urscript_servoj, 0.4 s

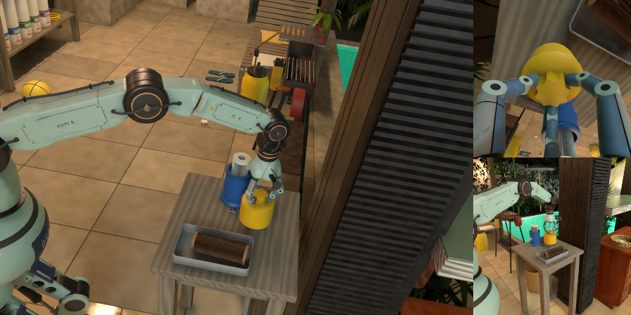R joints -5 57 46 -1 68 -153, 661 62 130, 1 0 -100, -93 37 -1, 42, tips 0 -29 146, 25 14 146, -25 15 146. Torso joints 254. Camera 344 -848 953, 20 79 -59, 98 -15 12
servoj([-0.0903, 0.9955, 0.8033, -0.0145, 1.1796, -2.6643])
rq_move(180)
set_thumb([0.000, -0.029, 0.146])
set_index([0.025, 0.014, 0.146])
set_middle([-0.025, 0.015, 0.146])
set_torso([0.254])

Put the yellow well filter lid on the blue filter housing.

servoj([-0.1229, 0.8568, 0.8010, -0.0238, 1.2947, -2.7537])
rq_move(206)
set_thumb([0.000, -0.002, 0.132])
set_index([-0.008, -0.005, 0.124])
set_middle([0.008, -0.005, 0.124])
